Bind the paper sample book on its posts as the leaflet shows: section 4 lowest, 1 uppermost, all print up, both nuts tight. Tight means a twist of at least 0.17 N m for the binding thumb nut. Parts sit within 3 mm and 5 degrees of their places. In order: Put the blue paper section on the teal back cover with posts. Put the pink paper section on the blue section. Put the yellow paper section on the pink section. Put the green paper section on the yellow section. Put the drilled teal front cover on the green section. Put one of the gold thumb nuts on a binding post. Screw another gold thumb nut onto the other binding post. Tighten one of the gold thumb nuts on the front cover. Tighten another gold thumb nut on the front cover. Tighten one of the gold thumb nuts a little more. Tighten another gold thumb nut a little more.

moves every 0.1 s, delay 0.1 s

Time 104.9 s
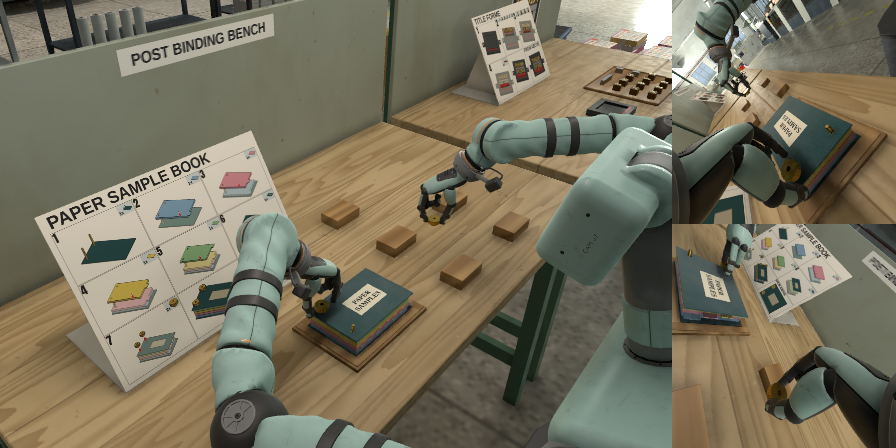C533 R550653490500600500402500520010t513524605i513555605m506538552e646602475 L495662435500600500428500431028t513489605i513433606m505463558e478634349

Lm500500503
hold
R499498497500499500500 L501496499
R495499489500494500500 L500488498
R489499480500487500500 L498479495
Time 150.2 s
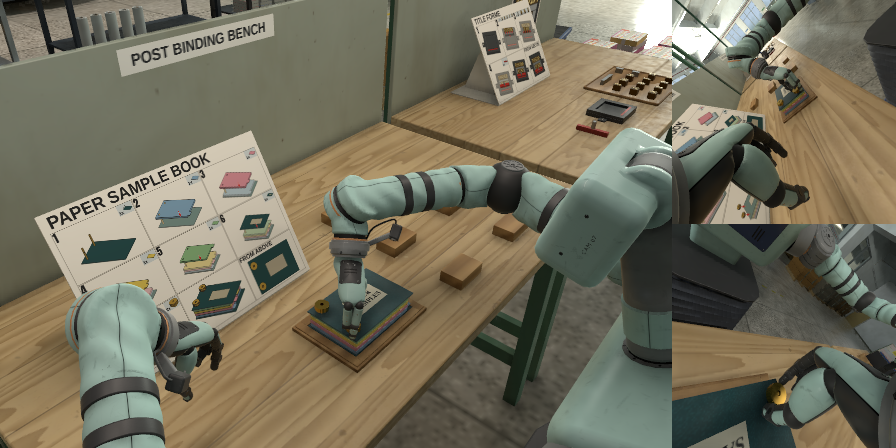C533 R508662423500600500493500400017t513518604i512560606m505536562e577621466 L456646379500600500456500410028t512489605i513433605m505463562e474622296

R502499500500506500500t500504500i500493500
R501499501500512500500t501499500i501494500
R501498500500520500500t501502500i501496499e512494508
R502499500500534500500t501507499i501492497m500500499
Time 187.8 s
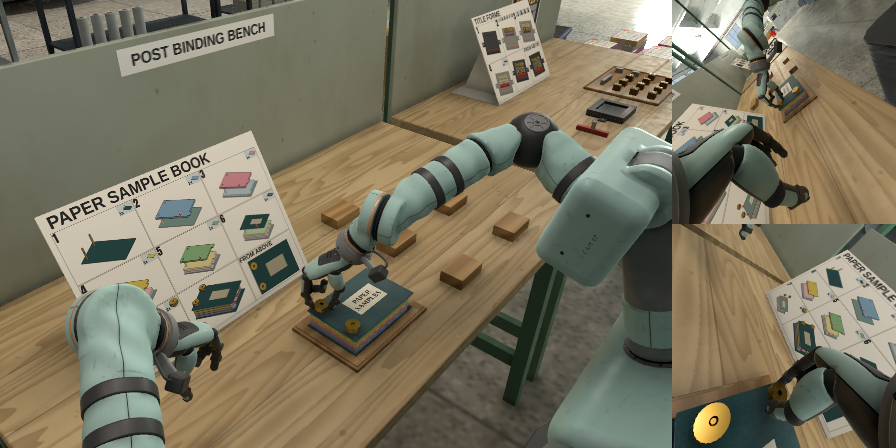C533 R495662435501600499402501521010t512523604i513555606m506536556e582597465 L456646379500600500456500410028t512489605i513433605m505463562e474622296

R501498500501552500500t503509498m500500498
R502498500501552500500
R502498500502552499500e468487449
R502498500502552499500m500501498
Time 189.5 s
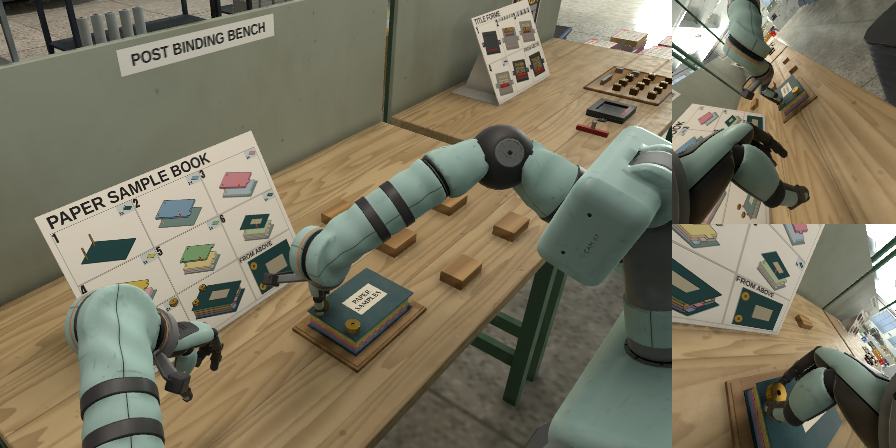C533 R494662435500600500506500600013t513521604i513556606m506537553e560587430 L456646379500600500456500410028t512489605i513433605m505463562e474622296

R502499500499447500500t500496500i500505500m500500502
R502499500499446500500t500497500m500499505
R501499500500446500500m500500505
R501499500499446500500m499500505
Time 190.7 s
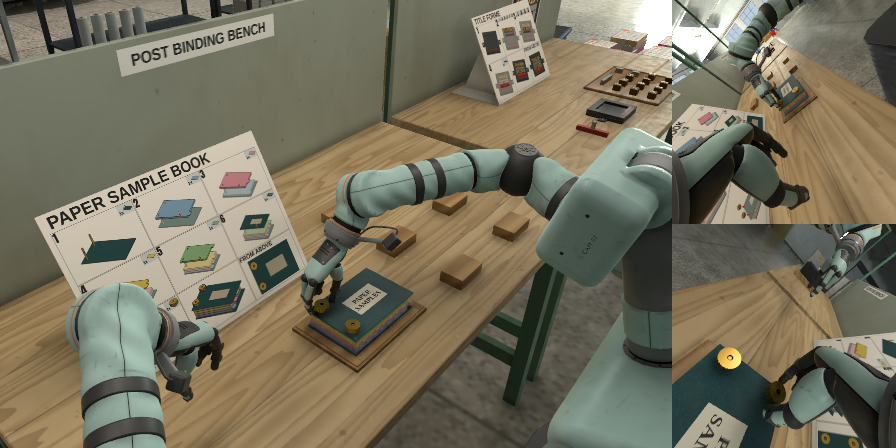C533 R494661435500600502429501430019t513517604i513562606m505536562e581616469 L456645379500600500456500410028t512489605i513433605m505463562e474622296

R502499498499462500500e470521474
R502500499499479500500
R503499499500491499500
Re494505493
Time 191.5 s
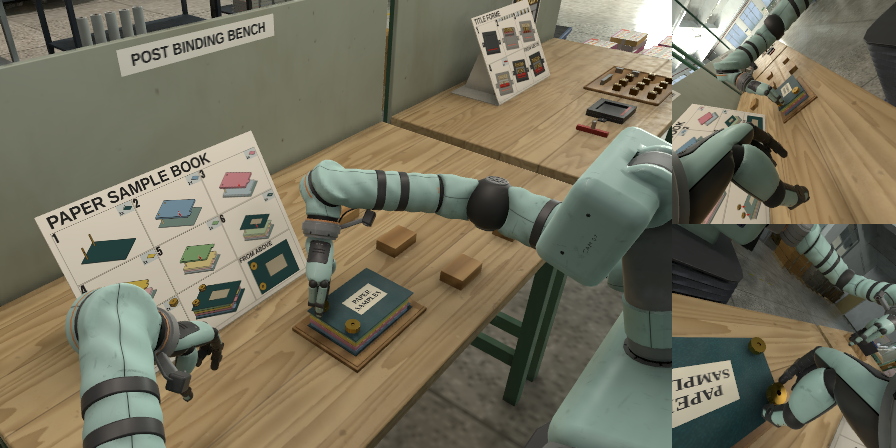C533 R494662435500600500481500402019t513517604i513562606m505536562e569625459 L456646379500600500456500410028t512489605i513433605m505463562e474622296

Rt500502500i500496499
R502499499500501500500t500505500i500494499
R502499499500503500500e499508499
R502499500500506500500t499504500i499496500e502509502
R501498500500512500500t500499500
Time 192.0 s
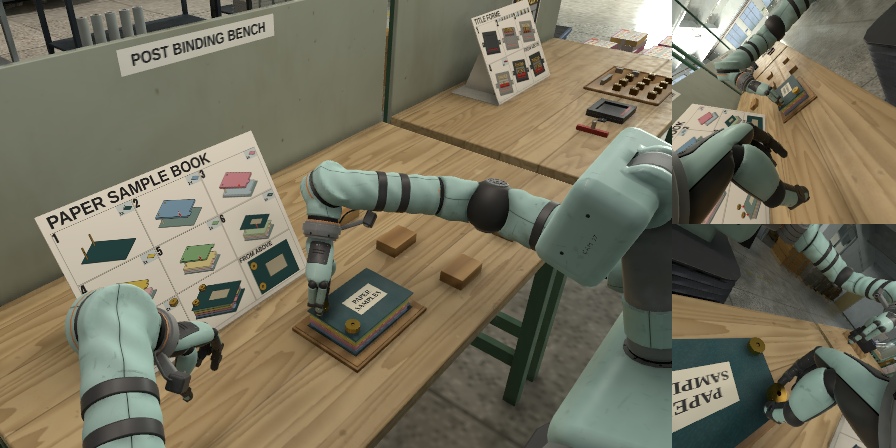C533 R495662435500600500479501402014t513520604i513557605m505536562e569626459 L456646379500600500456500410028t512489605i513433605m505463562e474622296

R501498500500520501500i500497500
R502498500500532501500t500503499i500498499
R502498501500542500500t500508499i501494499m500500498
R502499501499546500500t501512498i502491498m500500497
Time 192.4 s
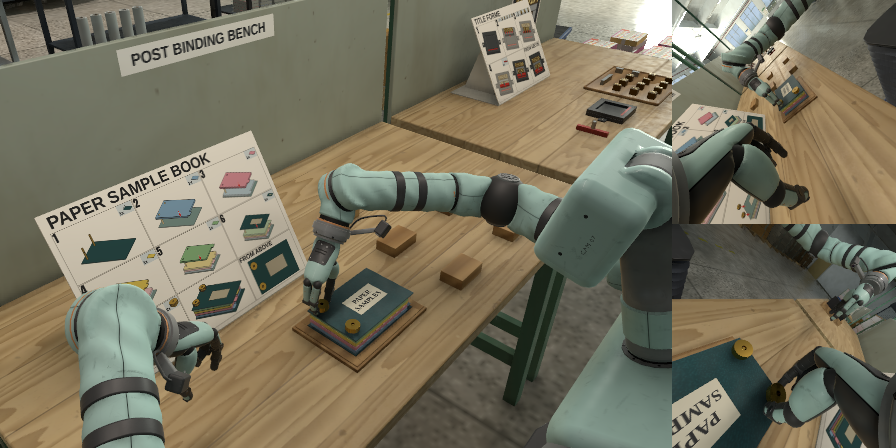C533 R494662435501600501442501419012t513521604i513555605m505536562e576627466 L456646379500600500456500410028t512489605i513433605m505463562e474622296

R502499500499547501500
R502499500500548501500t502510498i501490497m500500497
R502499499500548501500
R502498499500547501500m500500497
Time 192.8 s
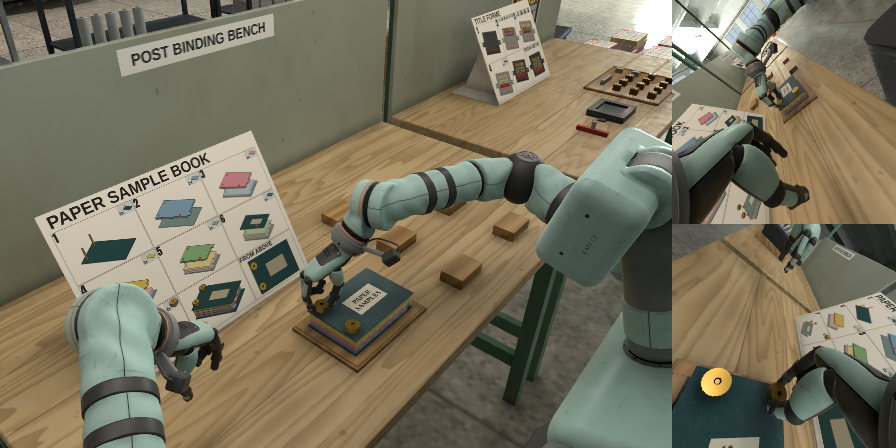C533 R494662435501600500402501478009t512524604i513555605m505537558e584618471 L456645379500600500456500410028t512489605i513433605m505463562e474622296

R501498500500548500500t503510498
R501499500500548500500
R502498500501548500500m500500498
R502498500501548500500
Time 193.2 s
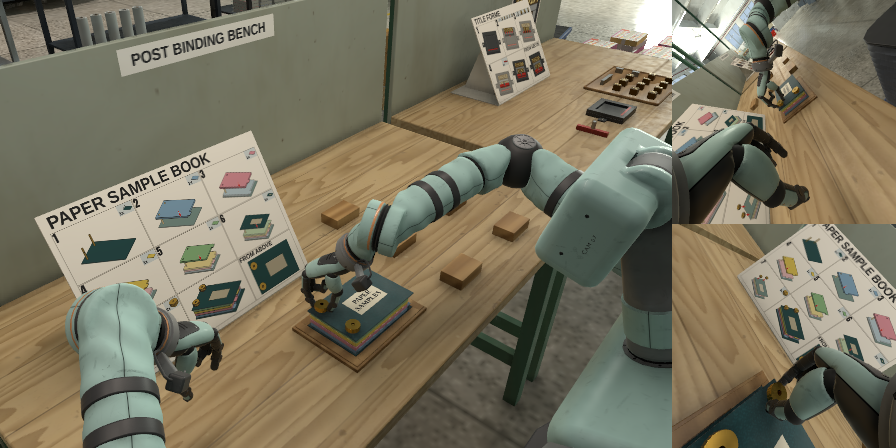C533 R494662435500600499413501549009t512524604i513555605m505537556e579608466 L456646379500600500456500410028t512489605i513433605m505463562e474622296

R501498500501548500500
R501498500501548500500m500501498e470478456
R502498500501548500500
R502498500501548500500
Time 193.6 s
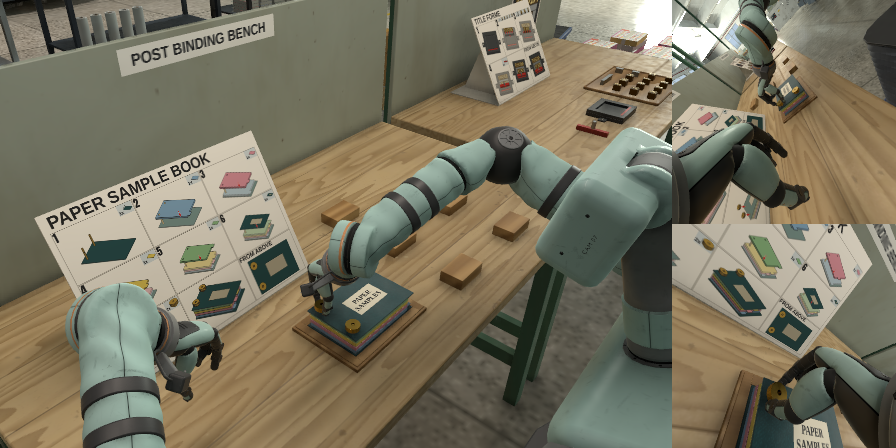C533 R494662435500600499459501591009t512524604i513555605m505537554e567598451 L456645379500600500456500410028t512489605i513433605m505463562e474622296

R501498500501545499500
R501498500501528499500
R502498500501509500500
hold
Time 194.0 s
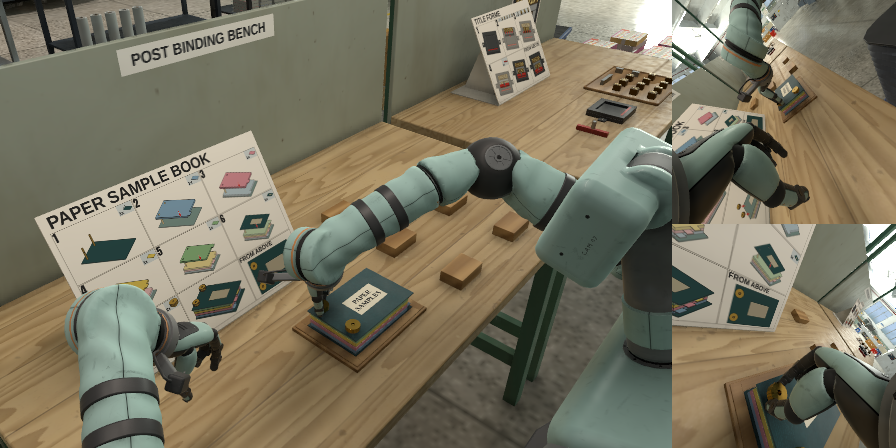C533 R494662435500600500519500598010t512524604i513555605m505538553e558595435 L456646379500600500456500410028t512489605i513433605m505463562e474622296

hold
Rt502507498i501492498
R501498500500498500500t500502499i500497499
R501498500500492500500t500499500i500501500
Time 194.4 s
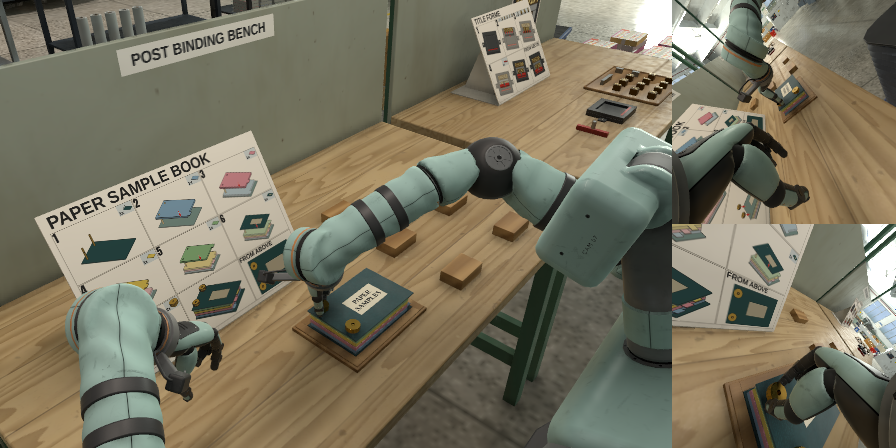C533 R494662435500600500519500598010t512523604i513555605m505538553e558595435 L456646379500600500456500410028t512489605i513433605m505463562e474622296

R502498500500484500500t500499500i500501500
R502499500500468500500t500498500i500502500
R502499500500454500500t500498500i500502500
R502499500499448500500t500496500i501504500
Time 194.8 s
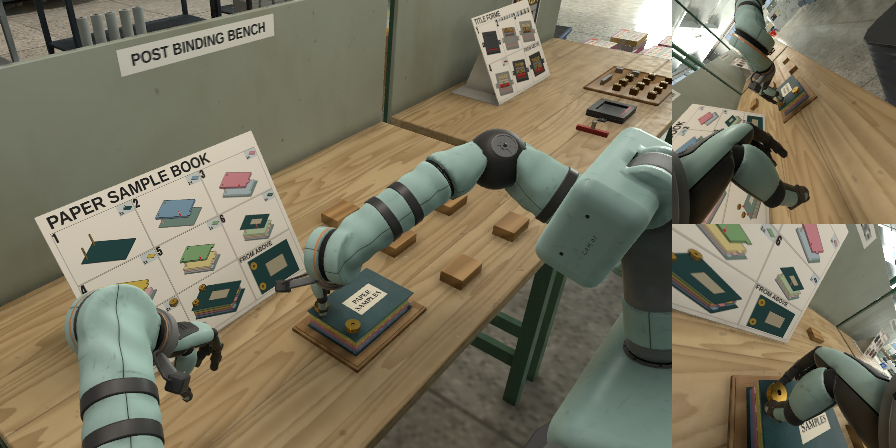C533 R494662435500600500490500600013t512522605i513557605m505538553e562595442 L456646379500600501456500410028t512489605i513433605m505463562e474622296

R501499500499446500500
R501498500500446501500t500497500i500502500m500499503
R501498500499446501500m500499506
R502499501499446500500m500499506
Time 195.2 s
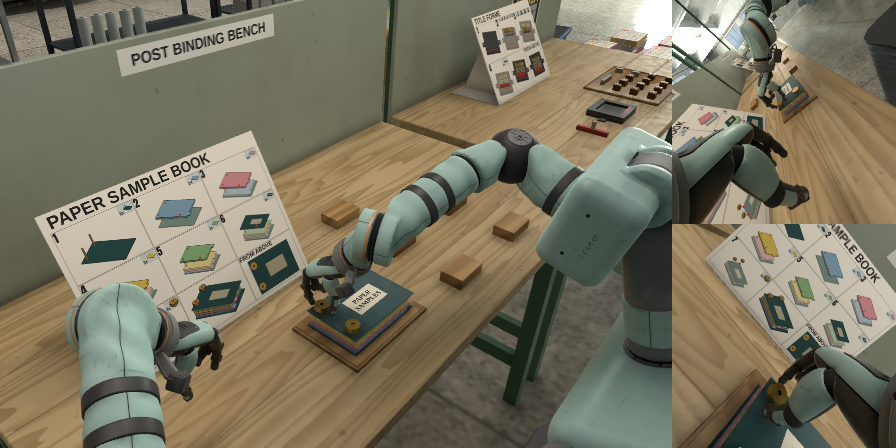C533 R494662435501600501415500553018t512518604i513561605m505537555e575603461 L456646379500600500456500410028t512489605i513433605m505463562e474622296

R502499501499447500500m500500505
R501499500499447501500m500500504
R501499501499446501500
R501499501499446500500
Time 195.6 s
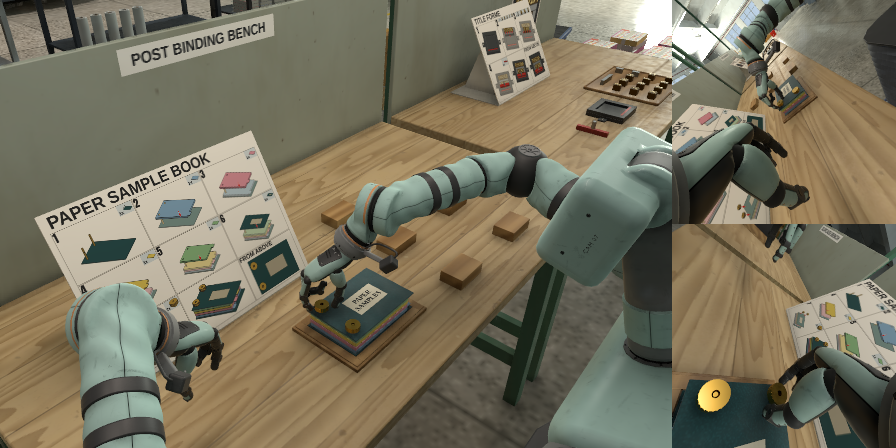C533 R495662435501600501403501474019t512517604i513561605m505536561e584615471 L456645379500600500456500410028t512489605i513433605m505463562e474622296

R501499500499446500500
R501499499498446500500
R501499498498449500500
R501499498499463500500
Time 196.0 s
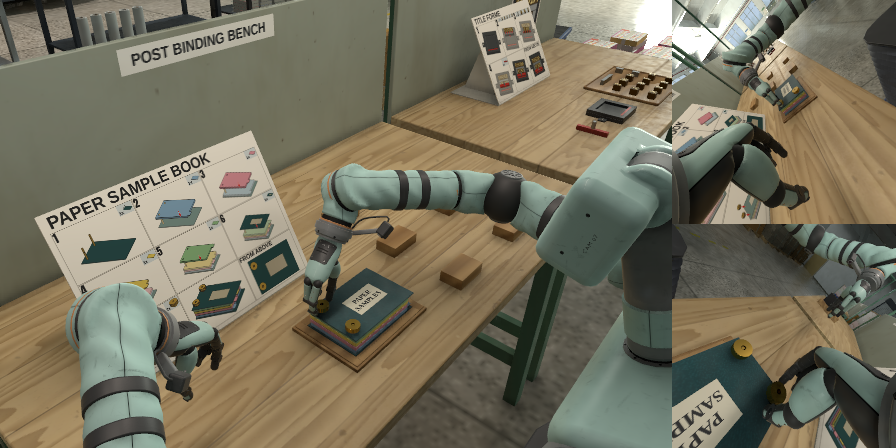C533 R494662435500600500454500411019t512517604i513561605m505536562e577626466 L456646379500600500456500410028t512489605i513433605m505463562e474622296

R502498499500480500500
R503498499500491499500
hold
hold
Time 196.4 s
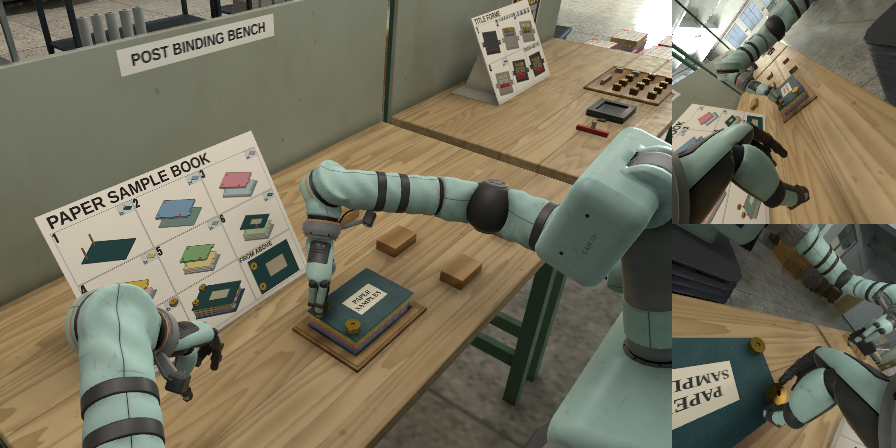C533 R495662435500600499480499402019t512517604i513561605m505536562e569626459 L456646379500600500456500410028t512489605i513433605m505463562e474622296

R501498500
hold
hold
hold
Rt501505500i500496500
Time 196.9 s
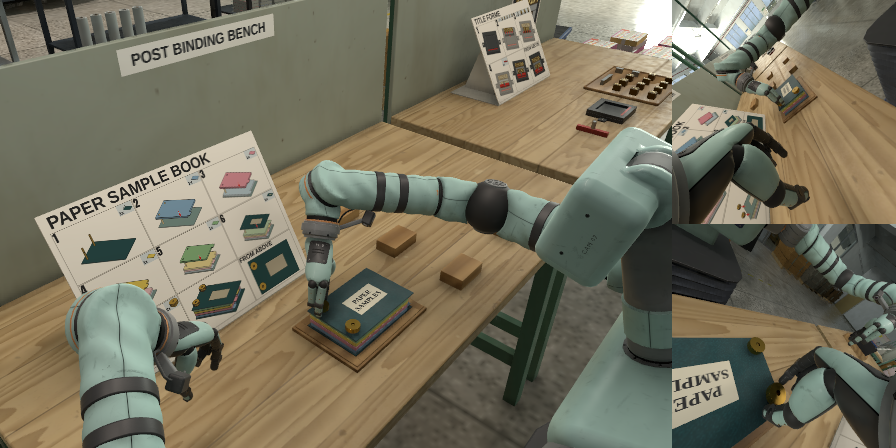C533 R494662435500600500480500402019t512517604i513561605m505536562e568626459 L456646379500600500456500410028t512489605i513433605m505463562e474622296

R502498500500501501500
R502498500500504501500t500505500i500496500
R502499500500506500500t500504500i500496500
R501499500500512500500t500502500i500496500
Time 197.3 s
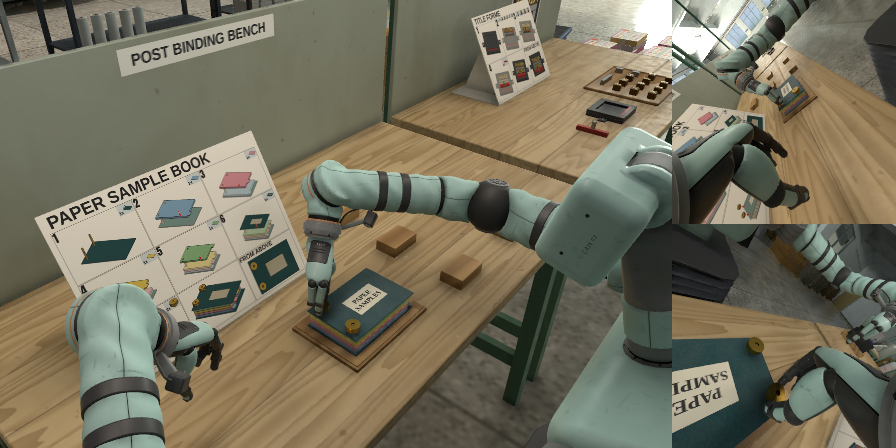C533 R494662435500600500476500403012t513522605i513557605m505536562e569626460 L456646379500600500456500410028t512489605i513433605m505463562e474622296

R501498500500520500500t500499500i500496500
R502498500500534500500t500503499i500498499e522495520
R502499500500548500500t501508498i500495498m500500499
R502498500500553501500t502512497i501491497m500500497
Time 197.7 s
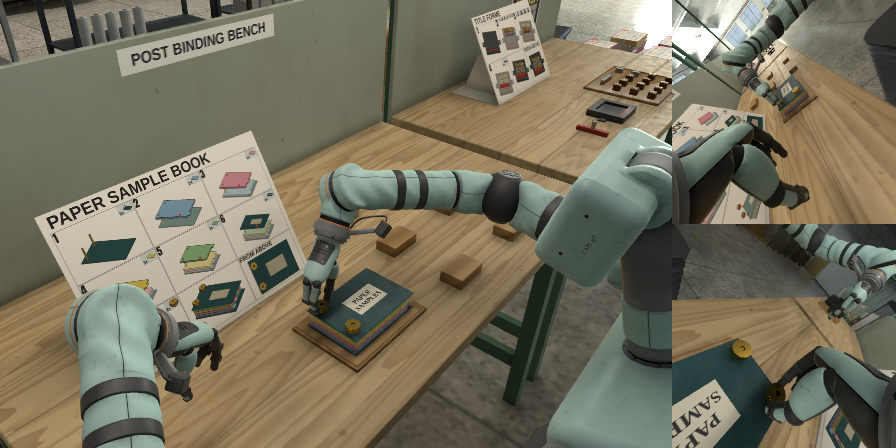C533 R494662435501600501439501421011t512522604i513555605m505536562e576625466 L456646379500600500456500410028t512489605i513433605m505463562e474622296

R502498500500554501500t502512497i501490497
R502498500500554501500m500500497
R501498499500554501500t502510498m500500497
R501498499500555501500
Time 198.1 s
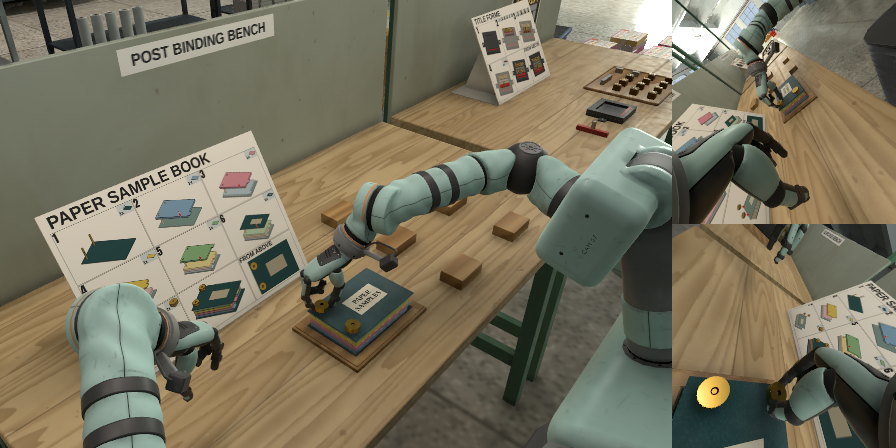C533 R494662435501600500400501491010t512524604i513555605m505536559e584613470 L456645379500600500456500410028t512489605i513433605m505463562e474622296

R501498500500555501500m500500497
R501498500500555500500
R501498500501555500500
R501498500502554500500m500500498
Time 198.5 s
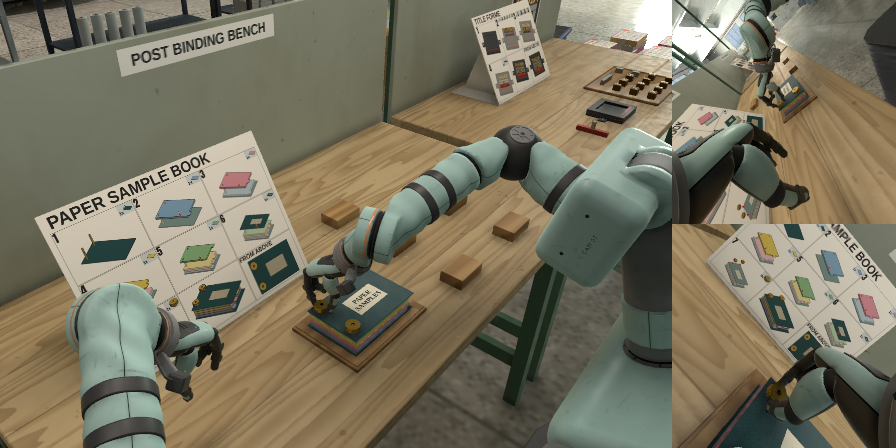C533 R494662435500600498421501561010t512524604i513555605m505537556e575601461 L456646379500600500456500410028t512489605i513433605m505463562e474622296

R501498500502555500500
R502498500501555499500
R502498500501551499500m500501499
R501497500501531500500
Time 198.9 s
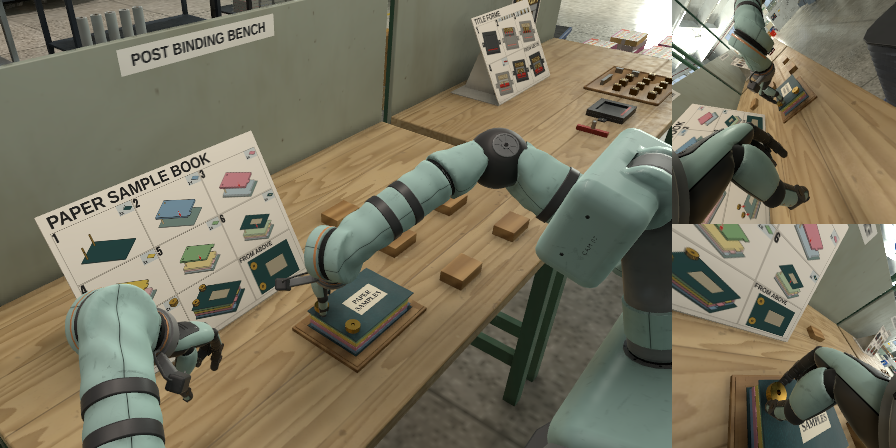C533 R495662435500600499501501600010t512523604i513555605m505537554e562594441 L456646379500600500456500410028t512489605i513433605m505463562e474622296

R501497500501511500500
hold
hold
Rt502508498i501493498
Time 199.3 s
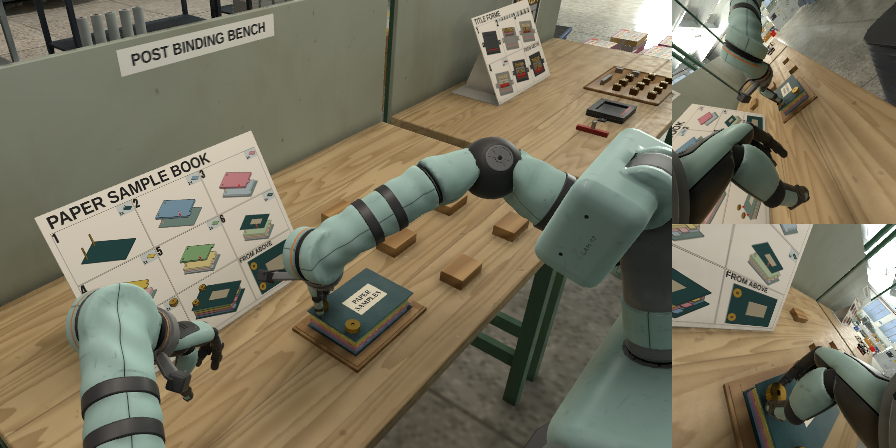C533 R495662435500600500520500598010t512523604i513555605m505537553e558594434 L456646379500600500456500410028t512489605i513433605m505463562e474622296

R501498500500498500500t500503500i500498500
R502498500500492500500t500499500i500501500
R502498500500483500500t500499500i500501500
R501499500500468500500t500498500i500501500
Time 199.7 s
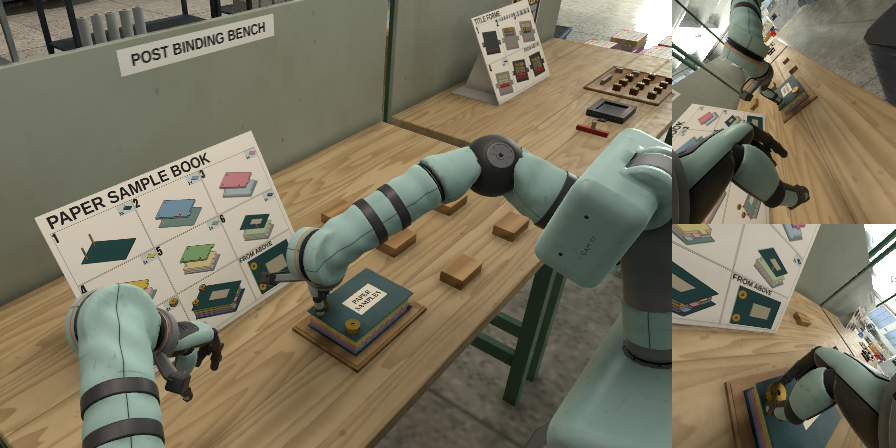C533 R494662435500600500514500599012t512523605i512556605m505537553e559594435 L456646379500600500456500410028t512489605i513433605m505463562e474622296

R501499500500454500500t500497500i500502500
R502498500500447501500t500496500i500503500
R502498500499446501500
R501499500499446500500m500499502
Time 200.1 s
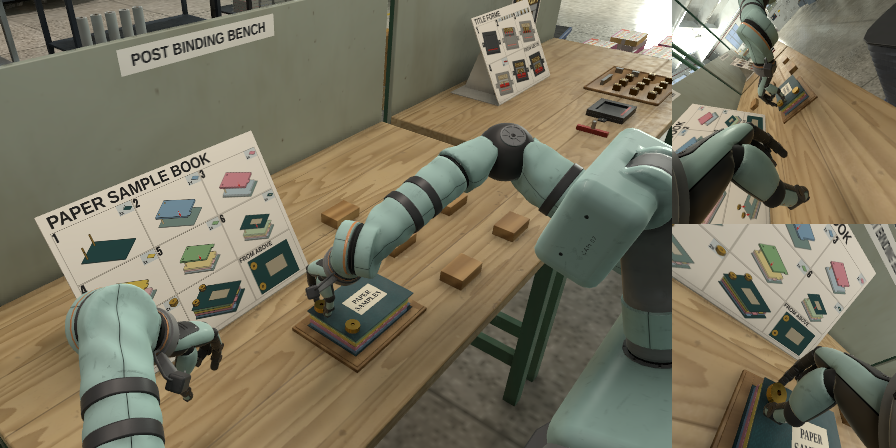C533 R494662435500600500443500582017t512519605i512559605m505537553e568596451 L456645379500600500456500410028t512489605i513433605m505463562e474622296

R501499500500446500500i500501500m500500505e529527536
R502499501500446501500t501499500i500501500m500499506
R502498501499447500500m500500505
R501498501499446500500i500501500m500500504
